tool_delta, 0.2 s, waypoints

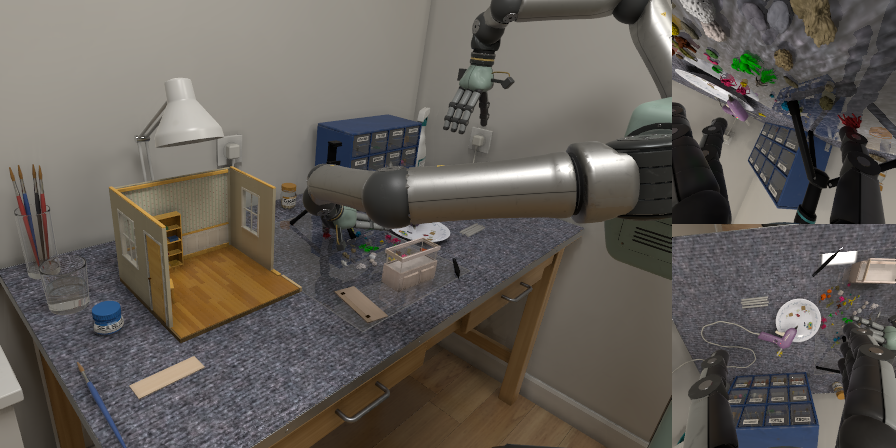R 374 237 1240, 0 100 0, -72 0 -70, 126, tips 0 -75 145, 23 74 147, 0 74 147, -23 74 147. L 86 523 1162, 39 58 71, -91 33 23, 126, tips 0 76 145, 23 -103 129, 0 -74 147, -23 -103 129. Camera 573, 3 41 91, 100 -8 0

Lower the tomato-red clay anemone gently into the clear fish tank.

R500500500500500500500 L523499470488495491500t500500500i500500500m500500500r500500499
